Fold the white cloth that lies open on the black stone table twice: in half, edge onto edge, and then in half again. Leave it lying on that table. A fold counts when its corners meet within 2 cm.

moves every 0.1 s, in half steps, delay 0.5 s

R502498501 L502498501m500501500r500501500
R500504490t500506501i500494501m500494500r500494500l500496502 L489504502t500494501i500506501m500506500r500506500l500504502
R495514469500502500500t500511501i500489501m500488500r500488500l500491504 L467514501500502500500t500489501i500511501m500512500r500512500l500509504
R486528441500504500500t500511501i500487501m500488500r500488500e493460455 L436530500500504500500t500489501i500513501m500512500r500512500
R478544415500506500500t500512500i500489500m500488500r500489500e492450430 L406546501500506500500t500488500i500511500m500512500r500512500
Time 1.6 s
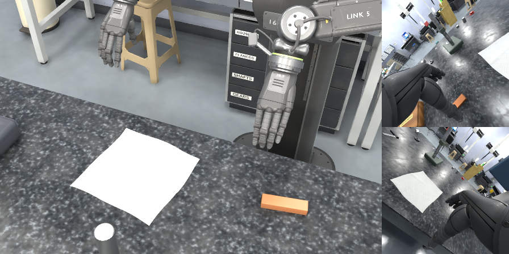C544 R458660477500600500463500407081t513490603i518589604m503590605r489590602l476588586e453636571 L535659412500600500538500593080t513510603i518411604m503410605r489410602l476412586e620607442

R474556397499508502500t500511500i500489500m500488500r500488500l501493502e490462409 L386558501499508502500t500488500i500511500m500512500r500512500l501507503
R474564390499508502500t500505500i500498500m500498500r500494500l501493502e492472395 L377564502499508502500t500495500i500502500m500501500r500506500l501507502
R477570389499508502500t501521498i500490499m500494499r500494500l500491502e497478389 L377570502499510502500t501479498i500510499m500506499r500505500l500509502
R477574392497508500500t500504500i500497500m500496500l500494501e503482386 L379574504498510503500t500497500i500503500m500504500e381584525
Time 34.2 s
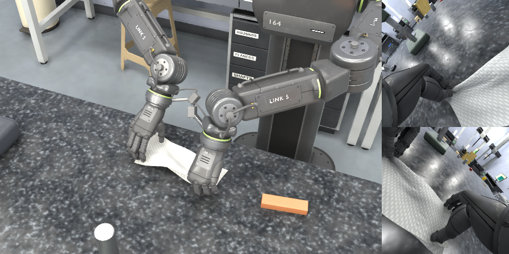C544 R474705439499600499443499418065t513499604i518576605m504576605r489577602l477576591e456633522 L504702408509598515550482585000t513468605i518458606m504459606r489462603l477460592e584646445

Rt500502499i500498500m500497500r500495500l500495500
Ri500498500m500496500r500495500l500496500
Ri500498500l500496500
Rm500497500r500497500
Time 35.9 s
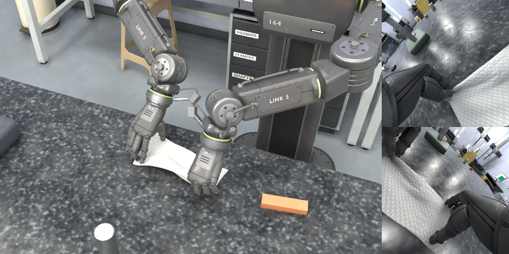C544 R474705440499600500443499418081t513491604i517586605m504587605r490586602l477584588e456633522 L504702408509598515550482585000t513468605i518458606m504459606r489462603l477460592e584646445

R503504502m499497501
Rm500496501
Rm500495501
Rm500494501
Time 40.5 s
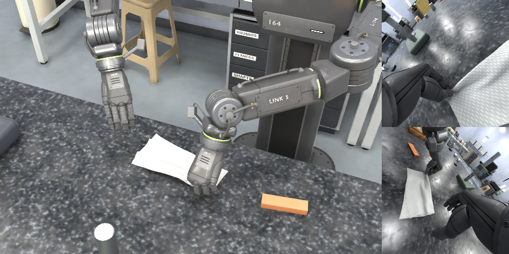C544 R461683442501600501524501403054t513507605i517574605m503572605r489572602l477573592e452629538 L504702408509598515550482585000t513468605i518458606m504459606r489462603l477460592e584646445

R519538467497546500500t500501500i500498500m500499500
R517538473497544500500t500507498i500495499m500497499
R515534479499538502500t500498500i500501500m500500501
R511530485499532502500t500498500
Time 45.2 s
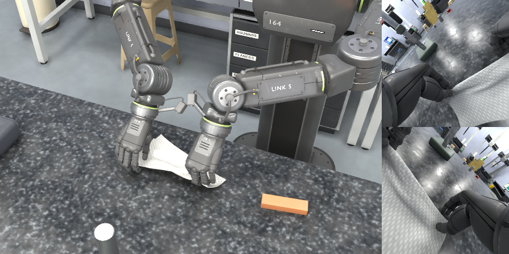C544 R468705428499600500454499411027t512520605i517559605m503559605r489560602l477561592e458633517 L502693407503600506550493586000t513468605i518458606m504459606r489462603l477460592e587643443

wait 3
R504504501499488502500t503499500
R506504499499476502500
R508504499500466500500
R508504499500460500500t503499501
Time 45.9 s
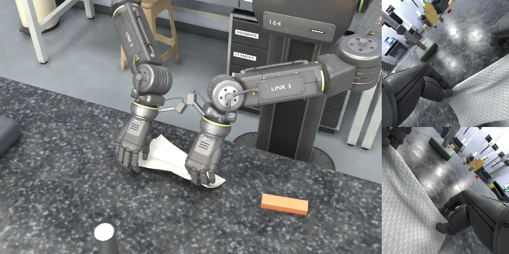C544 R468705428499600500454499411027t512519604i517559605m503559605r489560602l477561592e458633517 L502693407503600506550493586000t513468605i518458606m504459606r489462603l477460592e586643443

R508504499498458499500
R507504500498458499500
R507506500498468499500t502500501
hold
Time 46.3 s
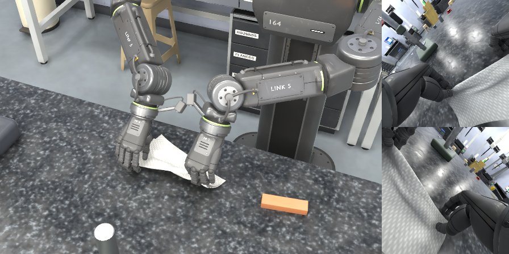C544 R468705428499600500461499408027t513519604i517559605m503559605r489560602l477561592e458633518 L502693407503600506550493586000t513468605i518458606m504459606r489462603l477460592e586643444

R503506502499492502500
Rt501500500
hold
R502506501
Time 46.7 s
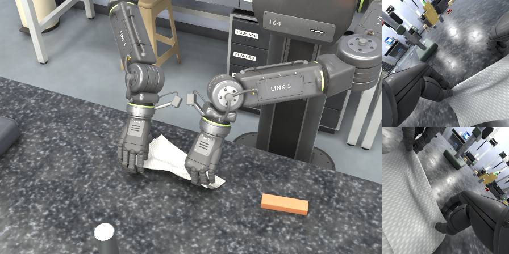C544 R470705428500600499482499402027t513519605i517559605m503559605r489560602l477561592e457633519 L502693407503600506550493586000t513468605i518458606m504459606r489462603l477460592e586643443

Rt500506500i500496501m500496501r500495500l500495500
Ri500496500m500496500
R502504501i500495500m500495500r500495500l500495500
Rt500502499i500498499m500499499r500494500l500494500
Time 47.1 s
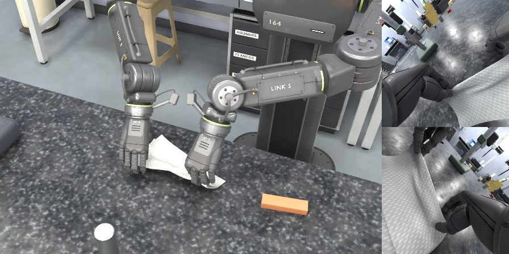C544 R470705428500600499488499401027t513519605i517559605m503559605r489560602l477561592e457633519 L502693407503600506550493586000t513468605i518458606m504459606r489462603l477460592e586643443

Rt500506498i500496499m500498499r500494500l500494500
Rt501511497i500494499m500497499
R502502501
hold
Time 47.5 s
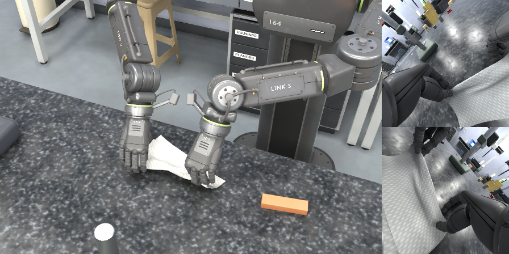C544 R470705428499600499488499401020t513523605i517555605m503555605r489555602l476557592e457633519 L502693407503600506550493586000t513468605i518458606m504459606r489462603l477460592e586643444

Rt500504499i500498499m500499500r500499500l501499500
Rm500499500r500498500l500498500
hold
Rt500502500i500499500m500499500l500499500
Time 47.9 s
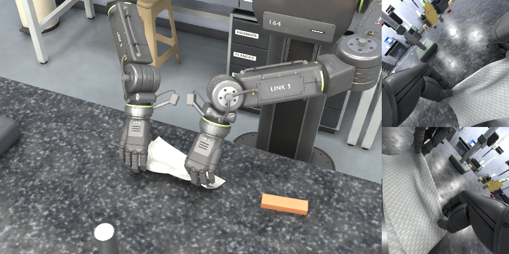C544 R470705428500600499488499401007t513532602i517550604m503552604r489549602l476551592e457634519 L502693407503600506550493586000t513468605i518458606m504459606r489462603l477460592e586643443

hold
Ri500498500m500499500
R502500501t500503499i500497500m500498500r500499500l500499500
Rt500506498i500495499m500497500
R502502501t500507497r500498500l500498500
Ri500495498m500497499
Rt501508497i500494498r500498500l500498500
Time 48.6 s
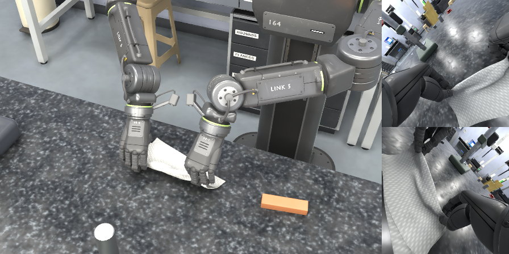C544 R470705428499600499488499401002t514535602i517548604m503551604r489547602l477549592e457634520 L502693407503600506550493586000t513468605i518458606m504459606r489462603l477460592e586643443

hold
R503502502
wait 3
R502496501500502500500t501514494i499491497m501496499 L503494500499500502500
R500486500497504500500t501516493i499490496 L503488500496500502500
R500470497493508503500i499489496 L504480498492500504500
R497456493490510503500m500495498r500499500l500499500 L502472497488498506500
R495440489488514503500t502516492i499488495 L503462492486498509500
R493428485485516504500i499487495 L501456488482498511500
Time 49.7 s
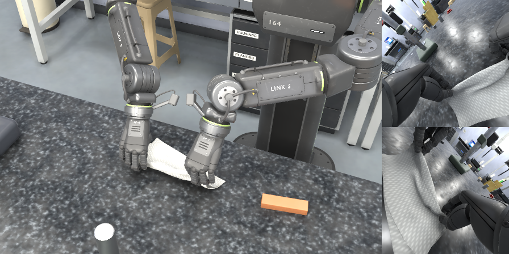C544 R470705428499600499488499401000t514536602i518548605m503548604r489544602l476546592e457634520 L502693407503600506550493586000t513468605i518458606m504459606r489462603l477460592e586643443

R490422480482520504500r500499500 L500454483482500511500
R486422475482520504500e504478498 L498454479479500512500
R482424470482520504500l501499500e507478490 L499456474479498512500
R480428466482520504500e510480483 L498460472479498512500
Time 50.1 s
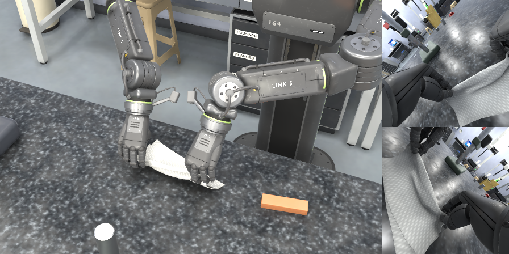C544 R469700427498600495483494402000t513537602i518548605m504547604r489544602l476545592e456632521 L502690406500600500550499587000t513468605i518458606m504459606r489462603l477460592e588641442

R480438463484518505500m500495498 L497464470482498511500
R481448464486516505500 L497470473483500510500
R483462468488512503500 L496478478487500508500
R488472476490510503500 L499486482490500507500
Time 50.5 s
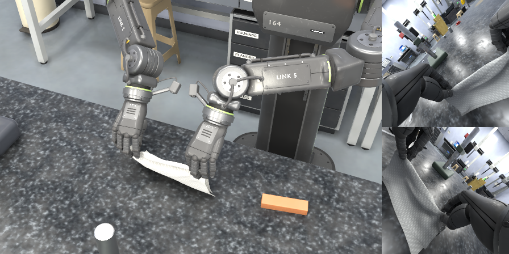C544 R466688422495599486472485405000t513538602i519548605m503547604r489543602l477545592e456629522 L501682402494599490549512586000t513468605i518458606m504459606r489462603l477460592e590638441

R493482485
hold
hold
L504498501
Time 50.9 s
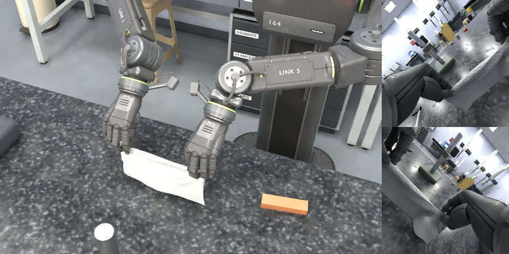C544 R463679416492597479464477409000t513538602i519548605m503546604r489543602l477544592e458627520 L500677397489597480548523585000t513468605i518458606m504459606r489462603l477460592e591637441

hold
hold
hold
hold
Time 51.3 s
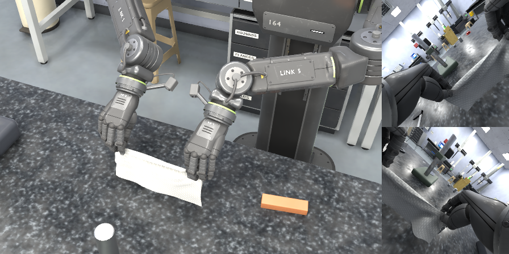C544 R462677414490597476462474411000t513538602i519548605m503546604r489543602l477544592e458627518 L499677396487597478547526584000t513468605i518458606m504459606r489462603l477460592e591637441

hold
hold
hold
hold
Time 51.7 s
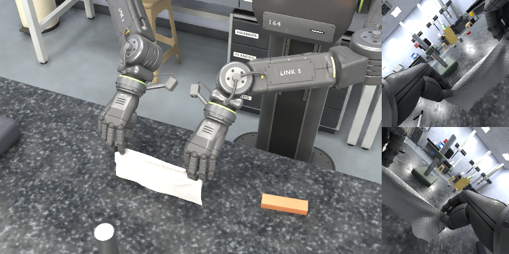C544 R462677414490597476462474411000t513538602i519548605m503546604r489543602l477544592e458627518 L499677396487597478547526584000t513468605i518457606m504459606r489462603l477460592e591637441

R500502503492500504500 L503502502492500504500
R501506506485500507500 L505508504484500505500
R503514510476500512500r500499500 L508516506476500510500e516512492
R507522515471500513500 L512524511471500513500e520514490
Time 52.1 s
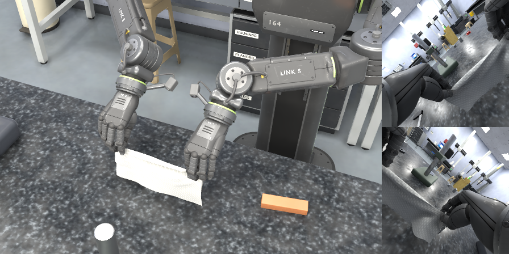C544 R462677414490597476462474411000t513538602i519548605m503546604r489543602l477544592e458627518 L499677396487597478547526584000t513468605i518457606m504459606r489462603l477460592e591637441

R512528524468500514500 L516528522470500518500
R517532535469500512500 L521532535473500517500
R525534548477500508500 L528534547481500513500
R531536560e484534543 L532538558
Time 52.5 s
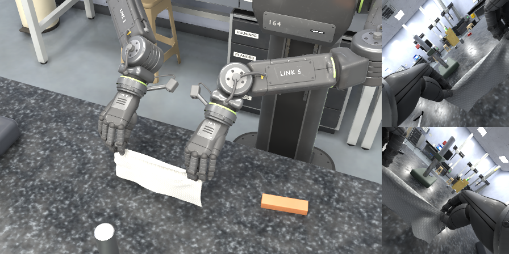C544 R462678414487595471463468413000t513538602i519548605m503546604r489543602l477544592e457629520 L499678396485595471546532583000t513468605i518457606m504459606r489462603l477460592e593638440

R537540569e487524538 L537542569
R539544575 L541546577
R542548582 L543550581
R542552585 L544552582e515528496
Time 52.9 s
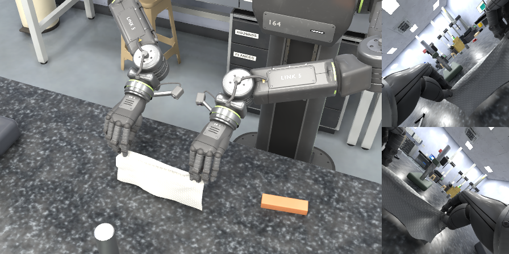C544 R463683418481588456466452419000t513538602i519548605m503546604r489542602l477544592e454636526 L501682400477588458543548577000t513468605i518457606m504459606r489462603l477460592e597641438

R542552585t502515493e492528541 L544552582e511528498
R542550582 L543550581e503514500
R539544575 L538544577e476460505
R535538567 L536540570e451416516
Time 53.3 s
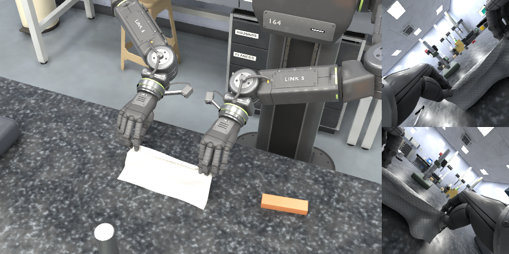C544 R468689428480586454466450420000t513538602i519548605m503546604r489542602l477544592e453639531 L506688409476586456542550575000t513468605i518457606m504459606r489462603l477460592e600644437

R529530556t502515493i498486495 L531530552e445402522
R522522541 L526522536e451422524
R515512523 L519512519e467452518
R509506511t502516492i498486494l500499500
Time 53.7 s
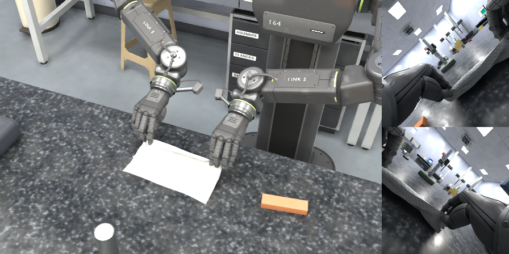C544 R475698442480586454466450421000t513538602i519548605m503546604r489542602l477544592e451645539 L513698424475586456542550575000t513468605i518457606m504459606r489462603l477460592e602647437

Rm501495498
hold
hold
hold
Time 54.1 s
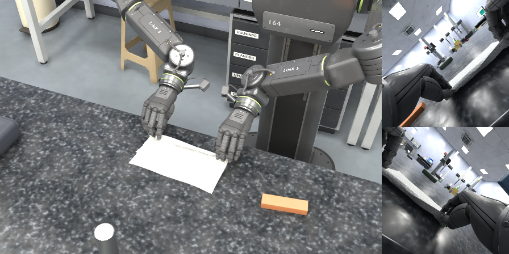C544 R479702449481586454466450421000t513538602i519548606m503546604r489542602l477544592e451647542 L516702431475586456542551575000t513468605i518457606m504459606r489462603l477460592e594634440

hold
Rt502513494i499488495m500497498r500501500l499501500
Rt501502499i500496498m500503500r500507501l499507500
Rt500488502i500506499m500510501r500510500l499511500
Rt500483503i500509500m500511501r500513500l500512500
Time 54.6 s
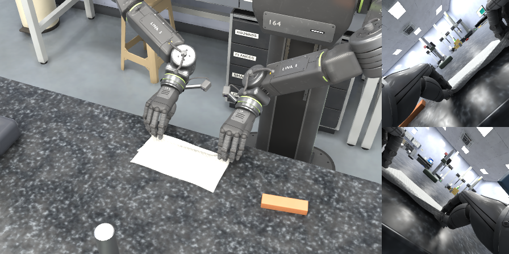C544 R479702450481587454466450420000t513538602i518548606m504546604r489542602l477543592e451647543 L517702431476587456542550576000t513468605i518457606m504459606r489462603l477460592e593632441

Rt500481502i500510500m500510501r500508499
Rt500490501i500506500m500504500r500507500l501507500
Rt500497500i500502500
hold
R503496502
hold
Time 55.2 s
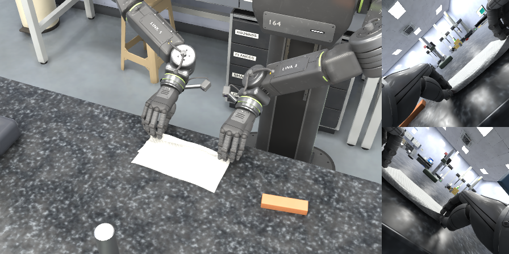C544 R479702450481587454466450420016t513527604i518554605m503555605r489553602l476554592e451647543 L517702431476587456542550576000t513468605i518457606m504459606r489462603l477460592e593632441

R502492504
R504488505
R506482509506500499500
R508472513514500495500
R505462511524502490500
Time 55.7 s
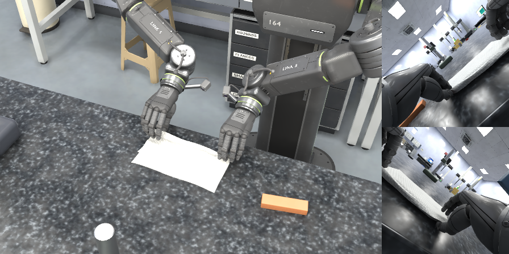C544 R479702450481587454466450420025t513521604i518558605m503558605r489558602l477560592e451647543 L517702431476587456542550576000t513468605i518457606m504459606r489462603l477460592e593632441

R500456507535502486500
R488454496540504482500
R474456481544506480500
R473462476537504483500
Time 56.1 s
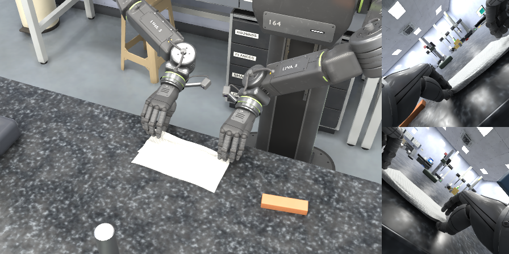C544 R479701451481587455466451420025t513521604i518558605m503558605r489558602l477560592e451647544 L517702431476587456542550576000t513468605i518457606m504459606r489462603l477460592e593632441

R482474480
R494484491512502494500
hold
hold
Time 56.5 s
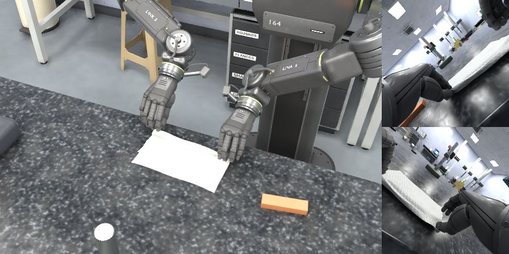C544 R478695452487595472461469413025t513521604i518558605m504558605r489558602l477560592e450640544 L517702431476587456542550576000t513468605i518457606m504459606r489462603l477460592e593632441

hold
R499504492504500498500t500503500i500497500m500498500r500497500l500498500e502490487
R494508481511500495500t500506499m500499500l500497500
R490518470519502491500t501518495i500491498m500496499r500497500
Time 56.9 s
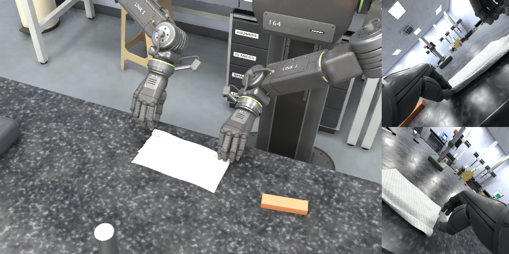C544 R475691449493599485458484411025t513521604i518558605m504558605r489558602l477560592e451636541 L517702431476587456542550576000t513468605i518457606m504459606r489462603l477460592e593632441

R489526465524504488500t500502500i500499500m500499500
R491532469525504486500t501510497i500494498m500496499
R492534477524504488500t499492503i500502501m500499501
R497530488519504491500t499494502
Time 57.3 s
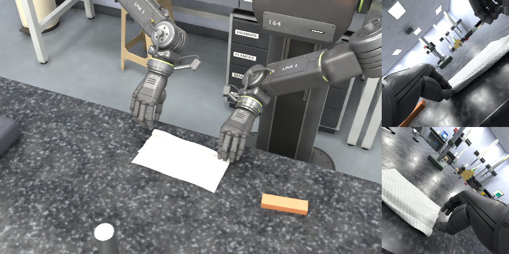C544 R475691449494599487458485410022t513522604i518557605m504557605r489557602l477559592e451635540 L517702431476587456542550576000t513468605i518457606m504459606r489462603l477460592e593633441

R499524494515502493500t499492502
R501514498
hold
hold
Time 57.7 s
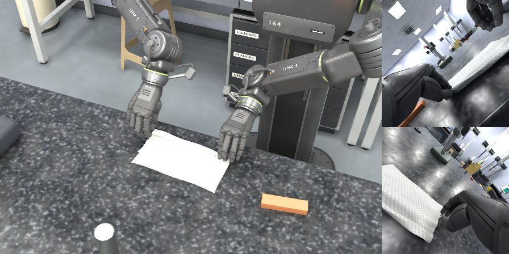C544 R473695444499600498456498410010t513531603i518552605m504555605r489555602l477557592e452634533 L517702431476587456542550576000t513468605i518457606m504459606r489462603l477460592e593633441

hold
R502500501
R502506501
R502514501500502500500
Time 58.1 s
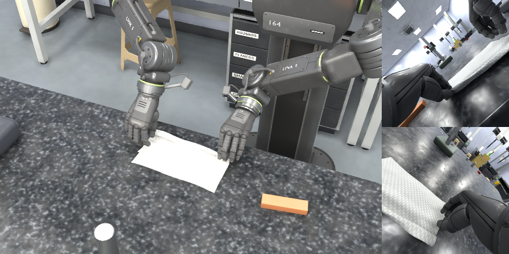C544 R473700443504600508455509411017t512525604i518554605m504554606r489555602l477557592e453635529 L517702431476587456542550576000t513468605i518457606m504459606r489462603l477460592e593633441

R502518501
R503516502
R503512502
hold
hold
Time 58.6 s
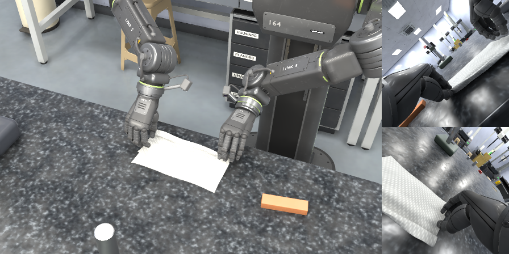C544 R473701443504600508455509411017t512524604i518554605m504554606r489555602l477557592e453635528 L517702431476587456542550576000t513468605i518457606m504459606r489462603l477460592e593633441

R503500500
R503502500
R502504501
R503504502
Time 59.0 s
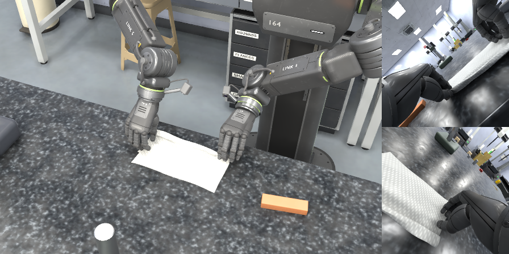C544 R473703443504600508454509412017t512524604i518554605m504554606r489555602l477557592e454636528 L517702431476587456542550576000t513468605i518457606m504459606r489462603l477460592e593633441

R503504502
R503504502
R503506502
Rm500501500
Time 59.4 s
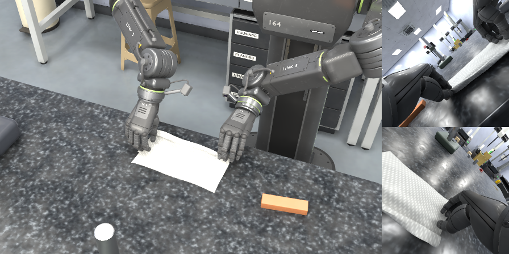C544 R473704443504600508454509411017t512524604i518554605m504554606r489555602l477557592e454636528 L517702431476587456542550576000t513468605i518457606m504459606r489462603l477460592e593633441

Ri500501500 L502500501
hold
hold
hold
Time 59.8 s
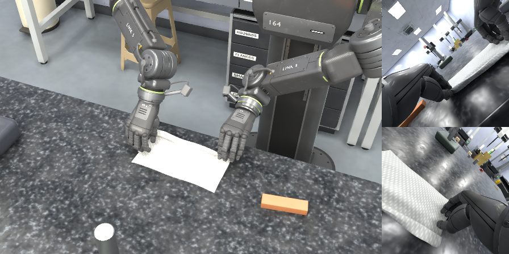C544 R473704443504600508454509411017t512524604i518553605m504553605r489555602l477557592e454637528 L517702431476587456542550576000t513468605i518457606m504459606r489462603l477460592e593633441

Rt500497500i500505501m500505501r500503500l500502500
R504504505498500503500t500491500i500512500m499512500r500509500l500508500
R504504508495500504500t500486500i500519500m499520500r500514500l500512500
R506504509493500507500t500488500i500521499m500521500
R507504510492500504500i500518499m500517500r500507500l500507499
R507504510495500504500m500511500
R507504510m500506500
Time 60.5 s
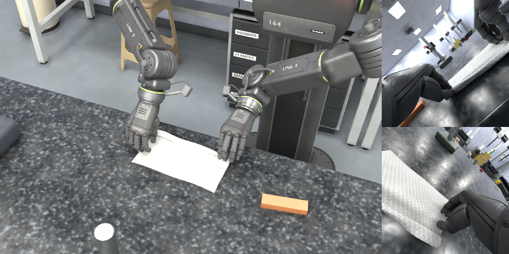C544 R473705443504600507454508411022t512522604i517556605m503556605r489558602l477559592e453637528 L517702431476587456542550576000t513468605i518457606m504459606r489462603l477460592e593633441

R507502510i500501500m500502501l500501500
R507502510500500500500t501508499i500495501m500499501
R507502510t501519497i500487501m500494501
R505504511t502530492i500481500m500489500
